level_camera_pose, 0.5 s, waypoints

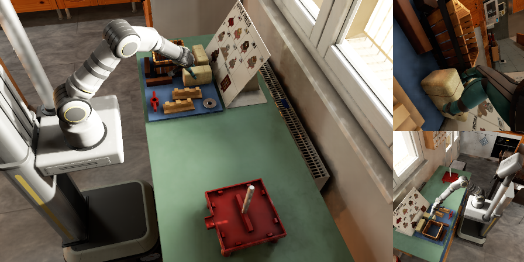R -7 907 1068, 41 91 8, -20 0 98, 60, tips 13 3 104, 18 76 106, 3 76 105. Base. Camera 987, 1 78 63, 100 -1 0
R498727517541591508480500598060t500500500i500500500m500500500 B500500500

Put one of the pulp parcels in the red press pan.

R498728517541591508480500598042t500511500i500490500m500489500
